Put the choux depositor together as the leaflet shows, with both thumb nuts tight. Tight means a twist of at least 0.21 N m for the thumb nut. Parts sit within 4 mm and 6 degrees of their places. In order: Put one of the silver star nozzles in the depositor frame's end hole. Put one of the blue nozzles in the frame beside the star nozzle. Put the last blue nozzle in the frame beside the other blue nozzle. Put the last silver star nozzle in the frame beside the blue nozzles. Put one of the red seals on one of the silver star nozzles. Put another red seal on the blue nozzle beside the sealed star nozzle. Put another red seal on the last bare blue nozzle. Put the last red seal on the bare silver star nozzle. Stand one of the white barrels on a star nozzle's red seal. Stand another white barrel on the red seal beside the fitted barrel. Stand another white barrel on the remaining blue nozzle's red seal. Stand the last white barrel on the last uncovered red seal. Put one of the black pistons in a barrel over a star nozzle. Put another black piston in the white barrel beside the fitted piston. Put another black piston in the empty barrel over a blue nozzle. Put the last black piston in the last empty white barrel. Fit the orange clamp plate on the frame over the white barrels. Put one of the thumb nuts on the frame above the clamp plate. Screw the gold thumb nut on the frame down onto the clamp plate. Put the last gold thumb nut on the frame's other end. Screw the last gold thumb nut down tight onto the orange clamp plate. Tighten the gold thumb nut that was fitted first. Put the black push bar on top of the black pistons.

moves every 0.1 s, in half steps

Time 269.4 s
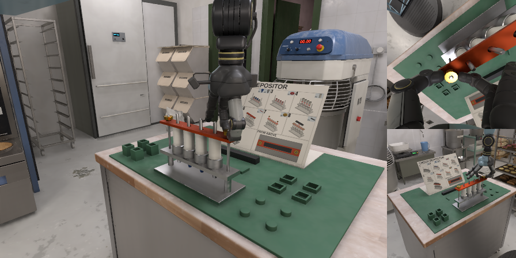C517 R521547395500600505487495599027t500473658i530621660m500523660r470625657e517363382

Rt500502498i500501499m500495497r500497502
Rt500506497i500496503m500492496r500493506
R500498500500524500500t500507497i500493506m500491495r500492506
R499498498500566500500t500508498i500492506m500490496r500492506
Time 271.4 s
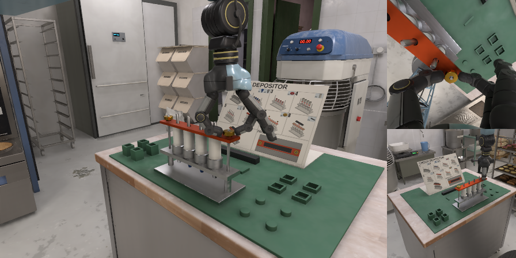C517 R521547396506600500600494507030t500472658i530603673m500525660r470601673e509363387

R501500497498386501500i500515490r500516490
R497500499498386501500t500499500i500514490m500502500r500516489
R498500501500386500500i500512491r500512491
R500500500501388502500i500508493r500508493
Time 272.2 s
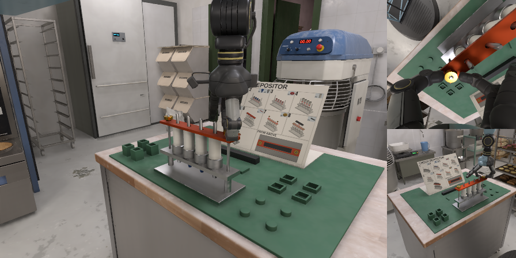C517 R521547395500600505493495600028t500473658i530625657m500524660r470620661e517363382

Rt500498500m500500501
R498500501500506500500t500501498i500499501m500497498r500504496
R498500501500528500500t500503497i500495504m500492496r500501500
R500500500500568500500t500506497i500491508m500489495r500496503
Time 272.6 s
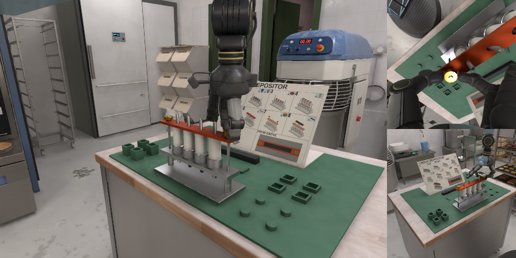C517 R521547395500600505495495600027t500473657i530623658m500522659r470619662e517363382

R500500500500598500500r500494505
R500498500500610500500t500508498i500492506m500489496r500492506
R500498500500612500500i500492506r500492506
R500498500500610500500i500492506r500493505
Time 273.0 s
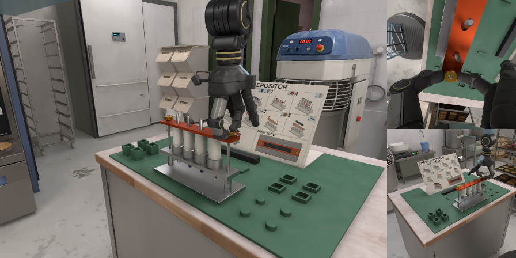C517 R521547395503600504563495577025t500474658i530613667m500521660r470611668e513363385

R500498500500610500500i500492505m500489495
R501500502500610500500t500507497i500496503r500499501
R501500502500610500500
R500498500500610500500i500498501
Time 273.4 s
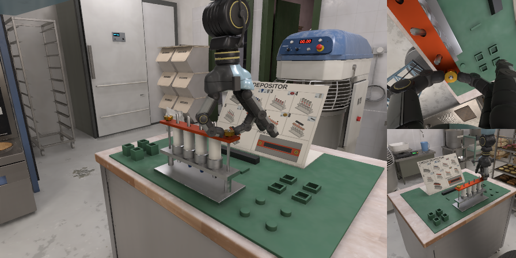C517 R521547395505600500599495510025t500474658i530608671m500522660r470608671e510363387

R501498502500588500500t500504499i500498501m500494498
R501500502499548498500t500500501i500501499m500499500
R501500502499516498500t500499500m500501500
R501500502500504500500
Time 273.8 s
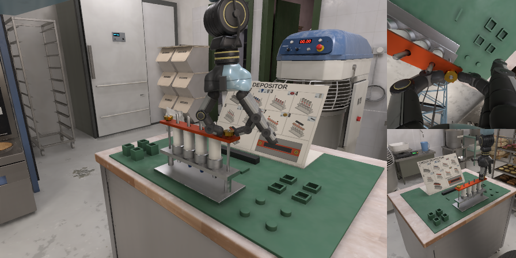C517 R521547395505600498595495469027t500473658i530602674m500523660r470607671e507363389

R501500502500478500500t500499499m500500499
R500500500500434500500t500498499m500500499
R499500498500398500500t500495500m500505500r500502499
R499500498500386500500t500495500i500508495r500507495
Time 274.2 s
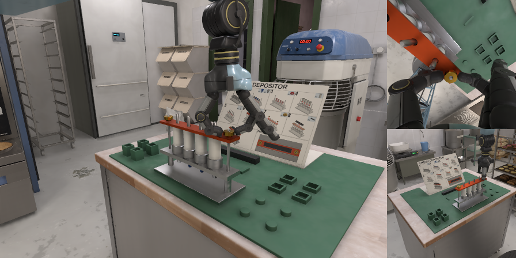C517 R521547395505600500600495507031t500471658i530602674m500524660r470607671e509363387

R500500500500386500500t500498500i500517488r500511492
R499498498500386500500i500515490r500508494
R499498498500386500500t500501500i500508494r500508494
R499500498500386500500i500509492r500507494
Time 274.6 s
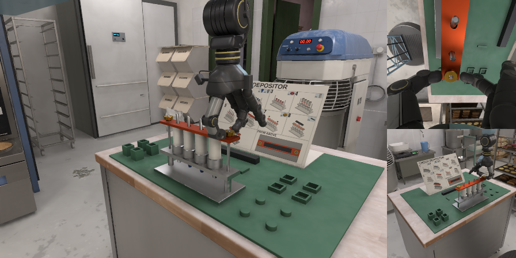C517 R521547395504600504563495577037t500469658i530616664m500528660r470617664e513363385

R500502500500388500500t500505500i500508493m500496500r500508493
R500500500498388501500t500506500i500507494m500495500
R500500500498412501500t500505500m500495500
Rt500503500m500495500
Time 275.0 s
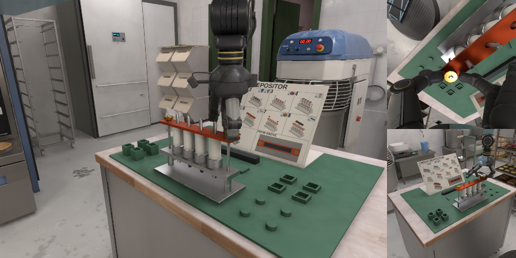C517 R521547395500600505493495600028t500473658i530625657m500524660r470624657e516363383

Rt500498500m500495500
R500500500501506502500t500499500i500499501m500497499r500499500
R500500500501528502500t500503498i500496503m500494496r500496504
R502500499500568500500t500507497i500493506m500491495r500493506
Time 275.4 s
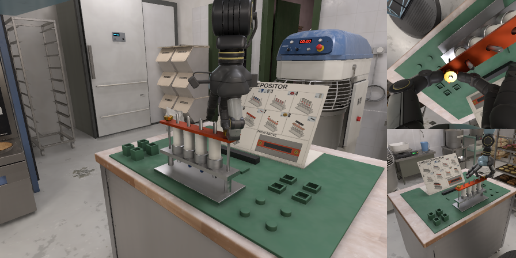C517 R521547395499600505495495600026t500472658i530624658m500522660r470623658e518363382

R500500500500600500500i500493506m500490495r500492506
R500498500500610500500t500507497i500492506m500489495r500490508
R500498500500610500500i500492506m500489496r500493505
R500498500500610500500i500492506
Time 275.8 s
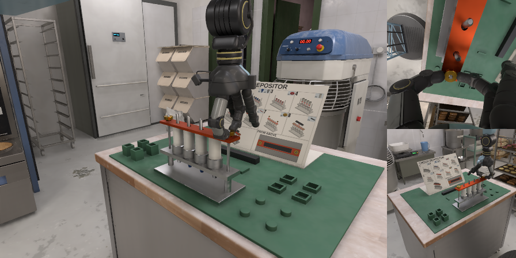C517 R521547395502600504555495583024t500474657i530615665m500521659r470611668e514363384

R500500500499610498500t500507497i500492505r500499501
R500498500499610498500i500492505m500489495r500501499
R500498500500610500500
R500498500502610499500i500493504
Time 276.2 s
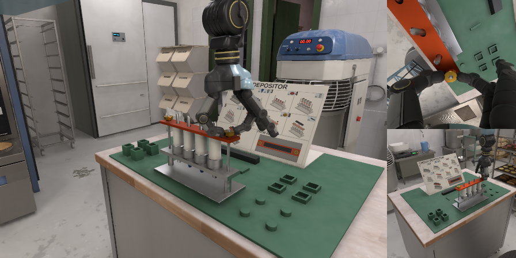C517 R521547395505600500599495510024t500474657i530605671m500521660r470607671e510363387

R501500502500588500500t500504499i500498501m500494498
R499500503500548500500t500500499i500503498m500499500r500500501
R499498503500516500500t500499500m500501500
Ri500503498
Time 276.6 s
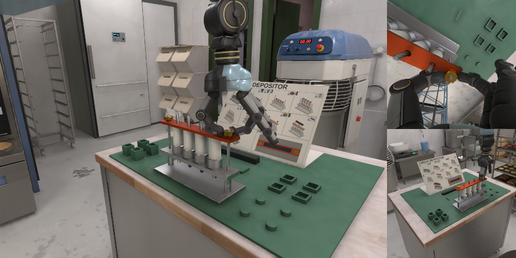C517 R521547395505600499595495468026t500473657i530605671m500522661r470609670e508363388

R500500500500476500500t500499500m500500499
R498500501500434500500t500498500m500501500
R500500500500400500500t500494500i500501499m500505499r500502499
R500500500500386500500i500510494m500506499r500510493
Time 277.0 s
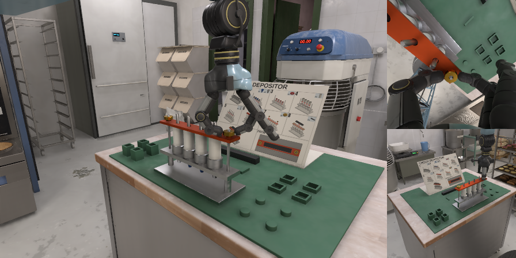C517 R521547395505600500600495496029t500472657i530606671m500524660r470606671e510363387

R499500498500384500500t500497501i500513491m500505500r500509493
R499500498500386500500t500500501i500513490m500502500
R500500500500386500500i500506495r500505496
R500500500500386500500i500510492
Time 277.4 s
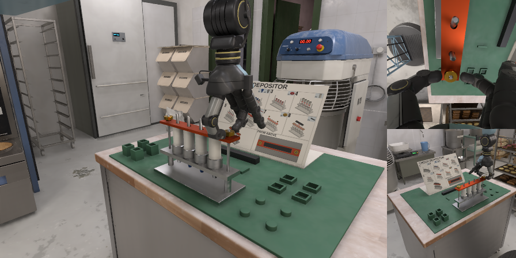C517 R521547395503600504563495577037t500468658i530617664m500529660r470612668e513363384

R500500500500388500500t500506500i500508493m500497500r500513489
R499500498500388500500t500507500m500493500
R502500499500412500500t500509500m500490501
R502500499500454500500t500498499m500495500
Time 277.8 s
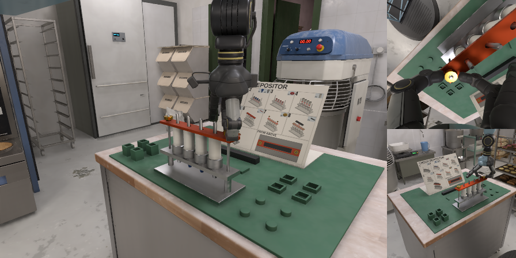C517 R521547395500600505493495600027t500474658i530624657m500523660r470620661e517363382

Rt500498499m500500499
Rt500501498i500497502m500496497r500503497
Rt500505498i500493506m500492496r500499501
R500500500500508500500t500506497i500493506m500489495r500495504
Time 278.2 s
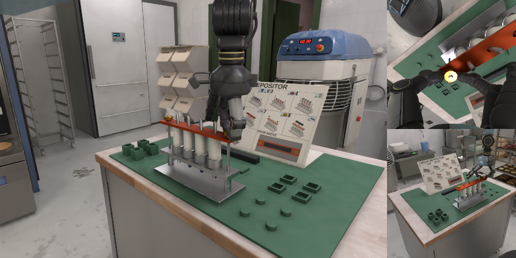C517 R521547395500600505487495599026t500473657i530622659m500522659r470619662e517363382

R499498498500544500500i500492506r500493505
R499498498500586500500t500507498i500492506m500489496r500493505
R499498498500610500500t500507498i500492506r500493505
R499498498500614500500i500492505r500492505
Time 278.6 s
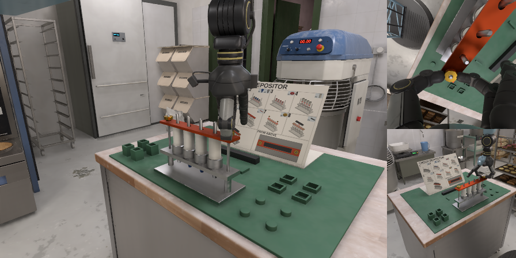C517 R521547395502600505526495596024t500474657i530613666m500521659r470612667e515363383

R500498500500612500500i500492505m500488495
R500500500500612500500i500492505
R500500500500614500500i500492505r500495503
R500500500500614500500
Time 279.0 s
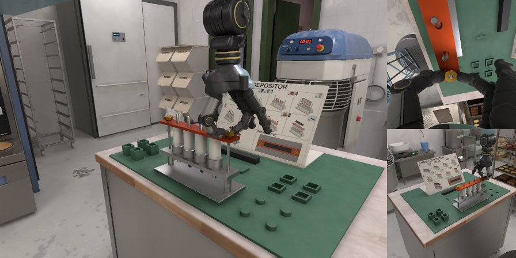C517 R521547395504600502587495549024t500474658i530604672m500521660r470605672e512363386

R498500501500614500500
R499500503500606500500t500505498i500499500m500491496
R500500500500570500500t500502499i500501499m500497499r500501499
R499500498499532498500t500499500i500502499m500501500r500502499
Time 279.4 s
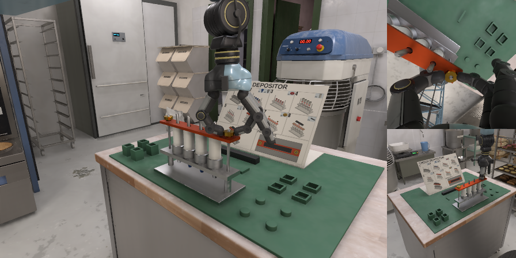C517 R521547395504600499596495473024t500474658i530599675m500522660r470601674e508363388

hold
R499500498500496500500t500499500
R500500500500458500500t500499500m500500499
R502500499500414500500t500496500m500502500
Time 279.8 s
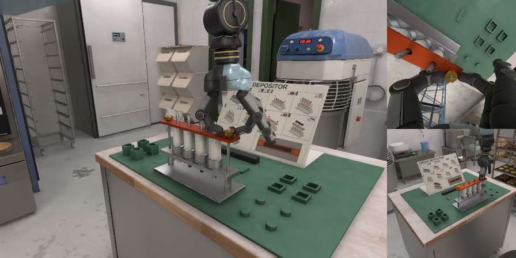C517 R521547395505600499598495478027t500473658i530601674m500523660r470603673e507363388

R500500500500390500500t500494501i500508495m500506500r500507495
R498500501500386500500t500495500i500514491r500512492
R499500498500386500500t500498500i500515490r500513491
R499500498501386502500t500501500i500514490m500501500r500514490
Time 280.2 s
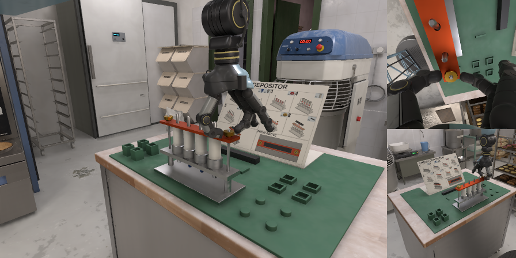C517 R521547395505600502584495555038t500468658i530613666m500529660r470613666e511363386

R500500500501386502500i500510492r500510492
R500500500500386500500t500504500i500508493m500498500r500508493
R500500500500388500500t500506500m500495500
R499500498500396500500t500505500m500495500
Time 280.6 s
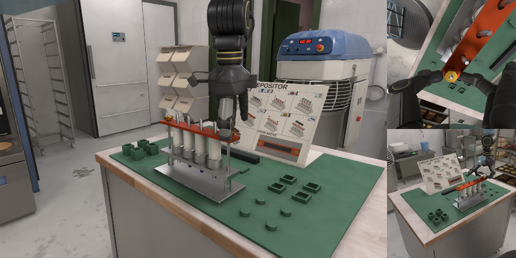C517 R521547395501600505517495598033t500471658i530621660m500527660r470624658e516363383

R502500499500432500500m500495500
Rt500498500m500495500
Rt500499499i500503497m500498499
Rt500502498i500500499m500494497r500495504
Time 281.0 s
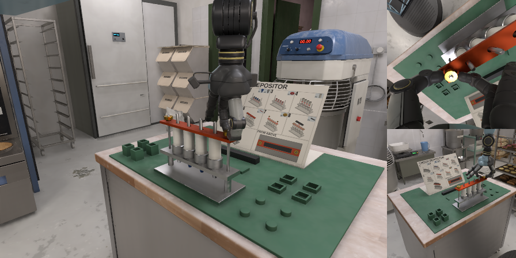C517 R521547395500600505487495599028t500472658i530622660m500523660r470625657e517363382

Rt500506497i500496503m500491495r500493506
Rt500511495i500495504m500484491r500493506
R499498498500502500500t500516492i500496503m500475485r500492506
R499498498500504500500t500516492i500497502m500474485r500492506
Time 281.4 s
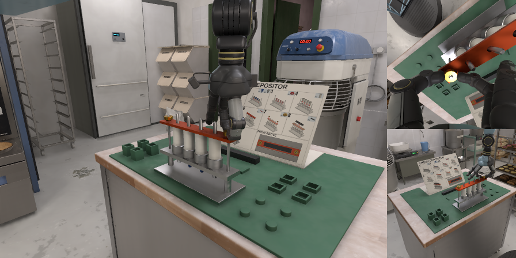C517 R521547395500600505488495599024t500474657i530612667m500521658r470617663e517363382

R499498498500506500500t500518492i500497502m500473485r500492506
R499500498500522500500m500473485r500492505
R500500500500552500500i500501500r500492505
R500500500500578500500m500472484r500492505
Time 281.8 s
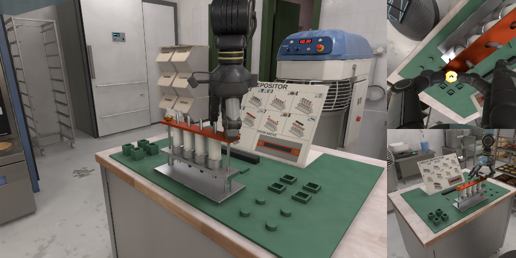C517 R521547395500600505506495600022t500476657i530607671m500521659r470607670e516363382

R500500500500586500500i500501499r500492505
R500502500500570500500i500498501r500493504
R500502500500536500500i500496502r500496502
R500502500500512500500
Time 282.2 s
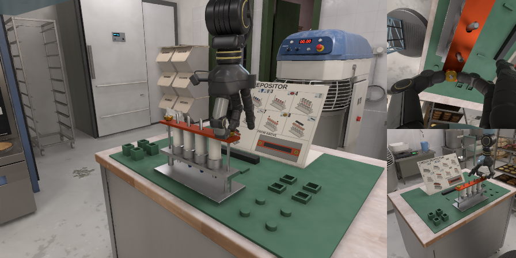C517 R521547395503600505549495587022t500476657i530606671m500521659r470599675e514362384

Rt500517491i500496502r500499500
Ri500495502r500498500
R500502500500506500500
R500502500500536500500i500495502r500497501
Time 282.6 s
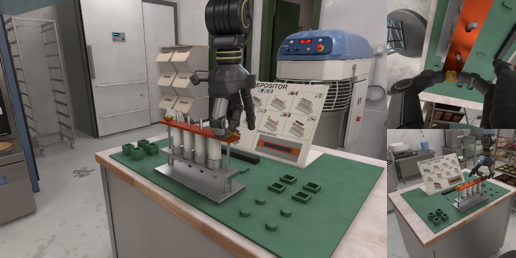C517 R521547395503600505549495587022t500476657i530600674m500521659r470597675e514362384

R500502500498562501500i500495502
R500502500498552501500
R502502499500524500500
hold
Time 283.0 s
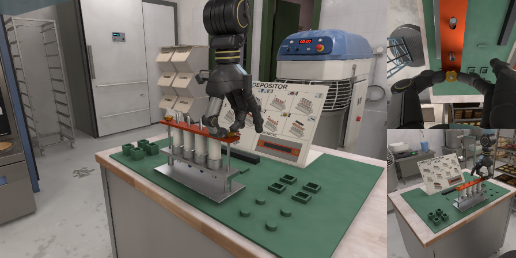C517 R521547395504600504573495568022t500476657i530595676m500521659r470595676e513362385

hold
R502502499498498501500t500513493m500479489
R502502499498496501500t500504498m500492497
R502502499500494500500t500499500m500499500
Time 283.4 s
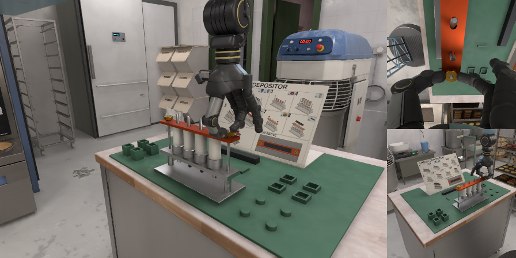C517 R521547395504600504572495569022t500476657i530595676m500521659r470594676e513362384

R500502500500492500500m500501500
R500502500500490500500t500499500
R500502500500490500500t500499500m500501500
R502502499500490500500t500497500m500503500
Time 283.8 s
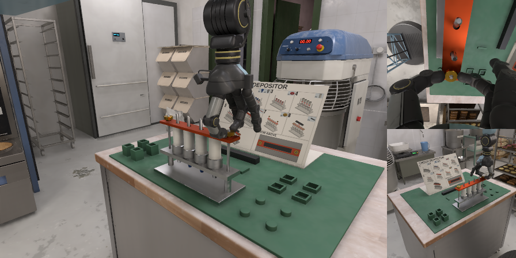C517 R521547395504600504567495574026t500474657i530595676m500523659r470594676e513362384

R502502499500490500500t500494500i500510495m500506500r500510495
Rt500494501i500517491m500507501r500519489
Rt500497501i500517490m500504501r500520488
Ri500516489r500519487
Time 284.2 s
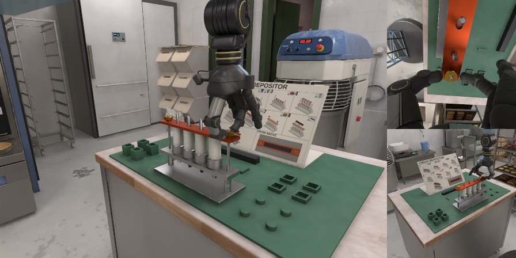C517 R521547395503600504564495577037t500469658i530609668m500529660r470610668e514363384

Ri500513490r500513491
Ri500510492m500499500r500508494
R500490500t500499500i500507495m500501500r500504497
R499474498
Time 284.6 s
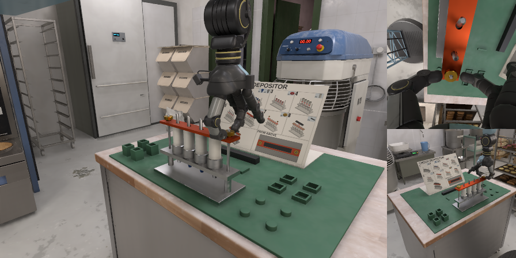C517 R521547395503600504564495577037t500469658i530623658m500529660r470623659e514362384

R493460504500498500500r500502498
R483452515500494500500
R467456535498486501500
R448466553498474501500r500503498
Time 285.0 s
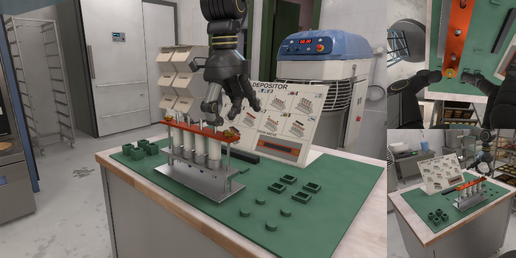C517 R518538398503600504561495579039t500468658i530625657m500530660r470622659e507354381

R439478561500466500500
R441486560500464500500r500502498
R447492554500464500500
R450496552500464500500
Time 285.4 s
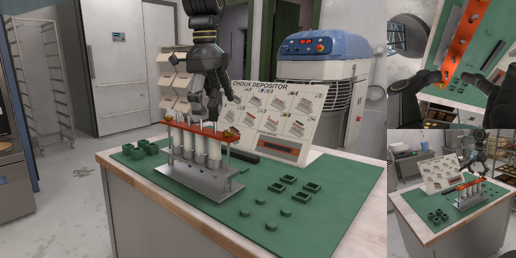C517 R506534410502600505539495592039t500468658i530625657m500530660r470625656e496352385

R451498550500464500500
R452500551500464500500
R452500549500464500500
R452502548501464502500
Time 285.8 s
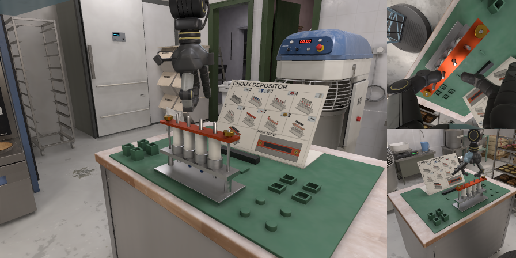C517 R496534420501600505515495599039t500468658i530625657m500530660r470625656e489353388

R451502550501464502500
R448506553500464500500
R444510558500464500500
R438516562500466500500
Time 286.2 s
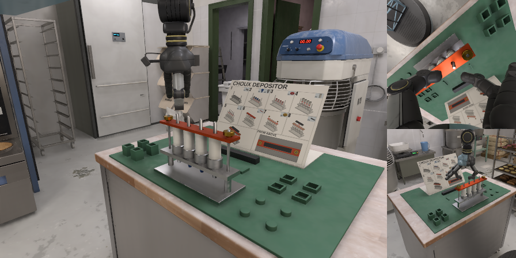C517 R487535430500600505492495600039t500468658i530625657m500530660r470625656e484356393

R447524554501474502500
R464530537503484501500
R483526518
R493512507502498499500
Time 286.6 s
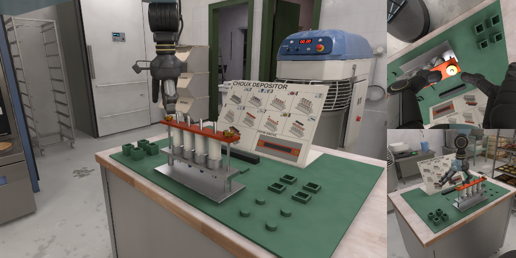C517 R477541439499600505476495597039t500468658i530625657m500530660r470625656e479362398

R498502501500500500500
hold
hold
R502506499
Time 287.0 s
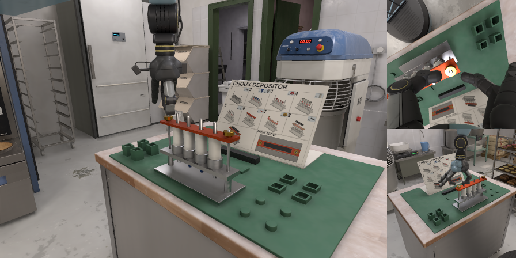C517 R477541440499600505476495597039t500468658i530625657m500530660r470625656e479363399

R503514498t500502500m500498500
R503528498t500506500m500495500
R502532499t500509500m500491500
R500524500t500503500m500497500
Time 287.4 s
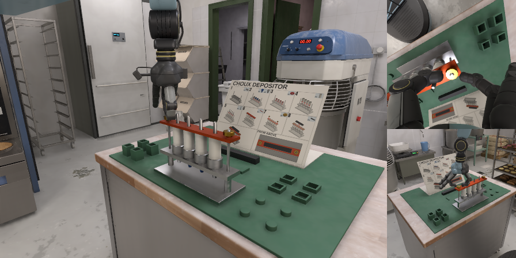C517 R478545439499600505476495597033t500471658i530625657m500527660r470625656e480366401

Rt500501499i500499501m500497498r500498502
Rt500502498i500496504m500494497r500493506
Rt500505497i500492507m500489495
R500500500i500491507r500493506
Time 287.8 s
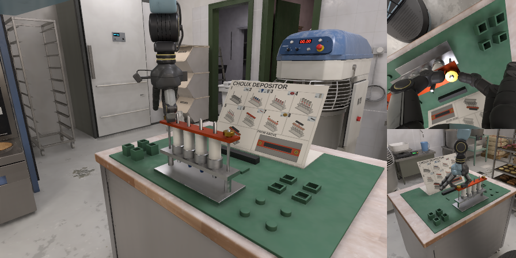C517 R478547440499600505476495597025t500475657i530621660m500523659r470620661e479367402

Rt500506498i500492506m500489495r500492506
Ri500492506m500490496r500492506
Ri500492505r500492506
Ri500492505m500489496r500492505
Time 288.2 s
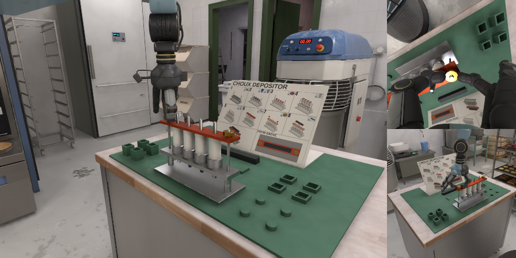C517 R478547440499600505476495597024t500476657i530612667m500522659r470612667e479367402

Rt500510496i500495503m500482492r500495503
R499500498500502500500t500516492i500495503m500473485r500499501
R499500498500504500500t500517492i500494503m500472484r500496502
R499500498500506500500m500472484r500496502
